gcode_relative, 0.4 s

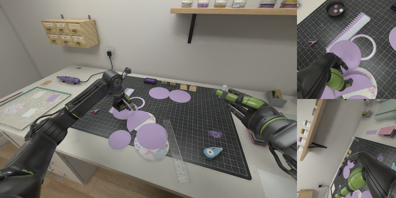R 468 -103 301, 61 79 0, 73 -56 -38, 96, tips 15 -12 123, 21 106 124, 4 106 125, -13 107 122, -28 104 102. L 557 267 62, 9 -59 -80, -30 -79 54, 16, tips 15 -25 125, 15 -69 125, 7 -43 74, -10 -40 66, -21 -39 60. Camera 105 26 512, 76 24 -61, 30 -95 0

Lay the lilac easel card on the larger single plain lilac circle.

T2 G91 G1 X-11.4 Y-20.5 Z-23.2 A0.1 B-0.1 C0.3 S4.4
T2 M100 (thumb) -0.2 -6.7 0.0
T2 M100 (index) 0.1 7.4 0.1
